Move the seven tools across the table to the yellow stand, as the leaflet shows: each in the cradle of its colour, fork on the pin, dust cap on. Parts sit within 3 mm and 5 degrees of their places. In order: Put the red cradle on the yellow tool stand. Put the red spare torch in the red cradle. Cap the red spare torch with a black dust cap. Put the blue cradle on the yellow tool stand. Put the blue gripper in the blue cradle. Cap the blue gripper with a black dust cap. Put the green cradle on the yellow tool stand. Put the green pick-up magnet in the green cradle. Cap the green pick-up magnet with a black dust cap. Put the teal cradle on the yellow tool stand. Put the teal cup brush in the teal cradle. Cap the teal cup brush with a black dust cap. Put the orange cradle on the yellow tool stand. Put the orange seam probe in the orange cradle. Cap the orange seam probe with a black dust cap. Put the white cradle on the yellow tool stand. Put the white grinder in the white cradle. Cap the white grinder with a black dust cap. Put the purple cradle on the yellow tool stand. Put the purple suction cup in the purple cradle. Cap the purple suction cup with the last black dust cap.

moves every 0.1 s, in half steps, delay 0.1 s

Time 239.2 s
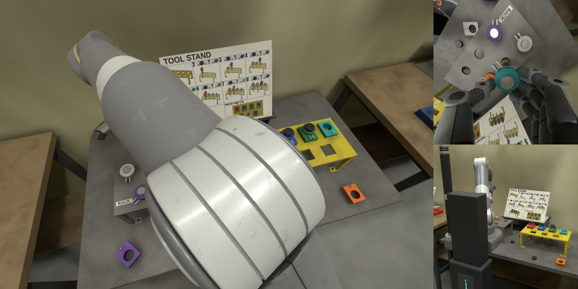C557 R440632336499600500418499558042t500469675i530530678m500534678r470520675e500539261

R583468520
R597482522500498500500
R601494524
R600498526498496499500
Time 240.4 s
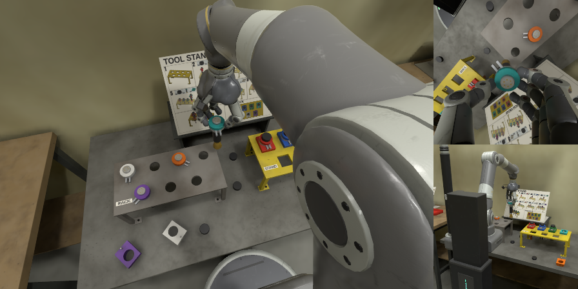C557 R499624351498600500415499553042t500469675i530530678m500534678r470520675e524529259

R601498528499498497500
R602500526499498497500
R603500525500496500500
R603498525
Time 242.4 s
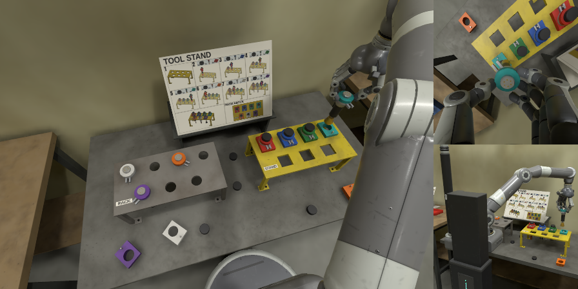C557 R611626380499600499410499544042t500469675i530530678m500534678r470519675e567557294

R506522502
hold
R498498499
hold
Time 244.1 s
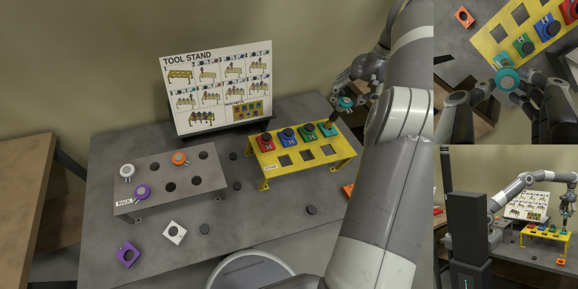C557 R616634382496600500410497544041t500469675i530530678m500534678r470519675e570562296

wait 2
R501498498
R503500499
R503504499
R501506498
R499508497
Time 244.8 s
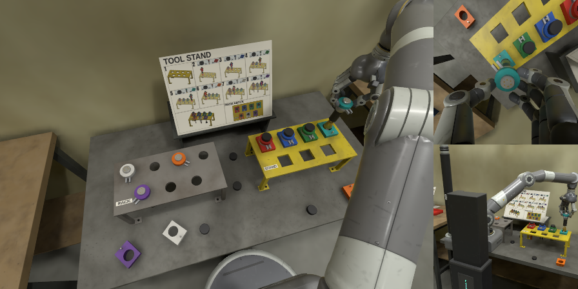C557 R617635382496600499410497544041t500469675i530530678m500534678r470519675e571562296

R500506500
R500508500
R500508500
R498508499
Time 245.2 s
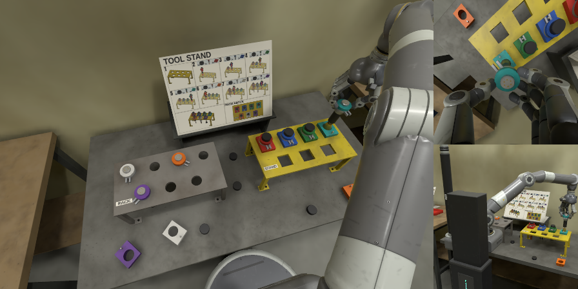C557 R617638382496600499410497544041t500469675i530530678m500534678r470519675e571563296

R498508499
R498508499
R500506500
R499506497t500518495i500487497
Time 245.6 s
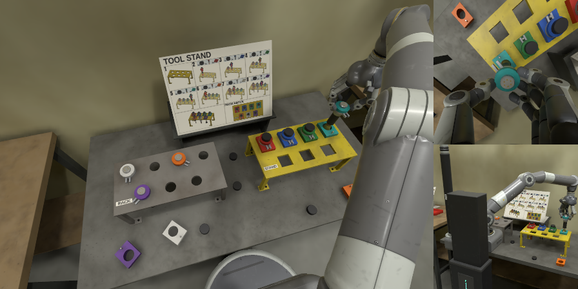C557 R616640382496600499410497544041t500469675i530530678m500534678r470519675e571563297

R499508497
R499508497
R501508498
R500506500
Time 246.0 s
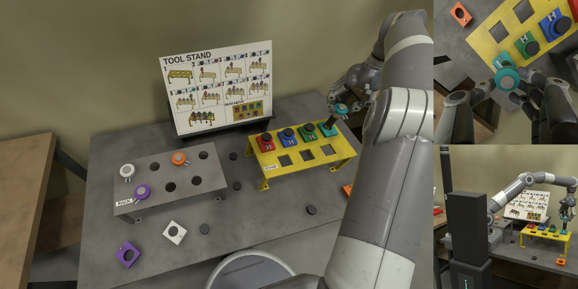C557 R616643382496600499410497544042t500469676i530530678m500534678r470519675e570563297

R500506500
R498508499
R498508499
R500508500
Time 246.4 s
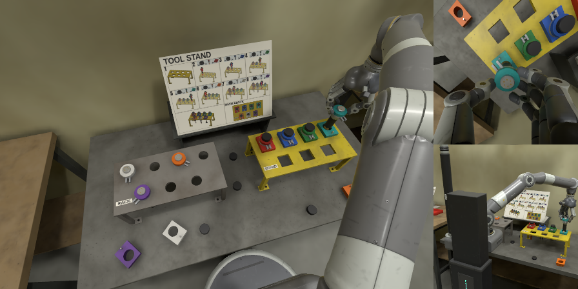C557 R616645382496600499410497544042t500469676i530530678m500534678r470519675e571563297

R500508500
R501508498
R501506498
R500506500
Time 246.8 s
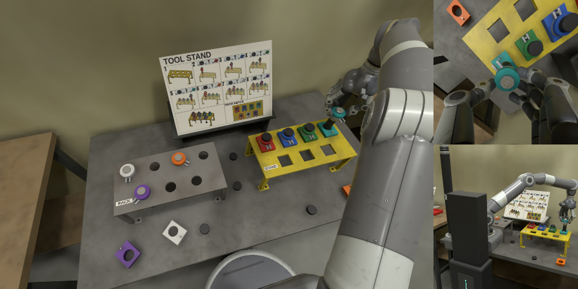C557 R617648382496600499410497544042t500469676i530530678m500534678r470519675e571564297

R500508500
R499510497
R499508497
R498506499
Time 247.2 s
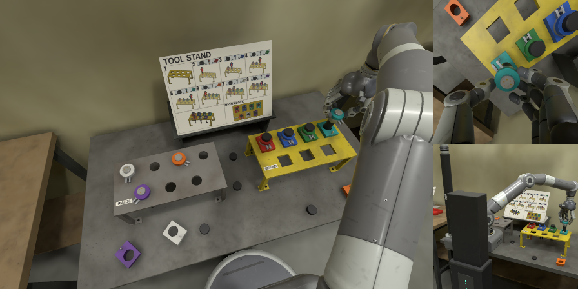C557 R617650382496600499410497544042t500469676i530530678m500534678r470519675e571565298

R500508500
R500508500
R501508498
R499508497
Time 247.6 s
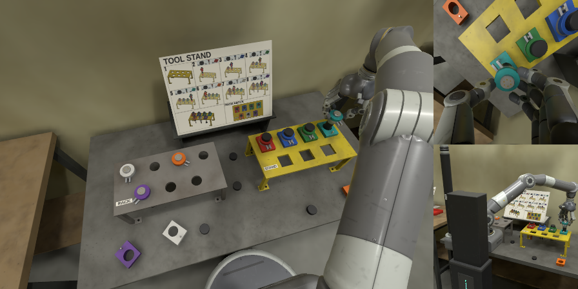C557 R617653382496600499410497544042t500469676i530530678m500534678r470519675e571565298

R501508498
R500504500
R500500500
hold
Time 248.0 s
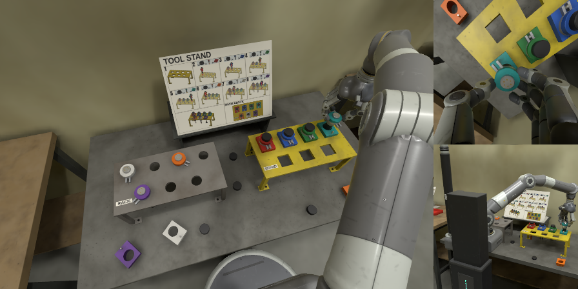C557 R617655382496600499410497544042t500469676i530530678m500534678r470519675e571566298

hold
hold
hold
R501494498
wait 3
